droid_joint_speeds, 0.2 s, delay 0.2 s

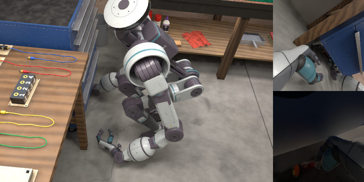R joints 35 15 5 58 31 44 42, 635 -485 46, 92 11 -37, 30 -79 53, 3, tips 20 42 153, 30 56 149, 5 75 155. L joints 20 13 -10 78 119 -59 -37, 372 37 82, -17 -99 -1, -97 16 17, 34, tips 21 -31 153, 30 -85 155, 6 -85 155. Torso joints 30. Base. Camera 506 1203 1734, -20 -67 -72, -98 21 7

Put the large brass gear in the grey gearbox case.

[-0.04, -0.02, 0.00, 0.04, 0.00, 0.01, -0.02, 1.00, 0.000, 0.000, 0.000, 0.000, 0.000, 0.000, 0.000, 0.000, 0.000, 0.00, 0.00, 0.00, 0.00, 0.00, 0.00, 0.00, 0.72, 0.000, 0.000, 0.000, 0.000, 0.000, 0.000, 0.000, 0.000, 0.000, 0.000, 0.000, 0.000, 0.00]
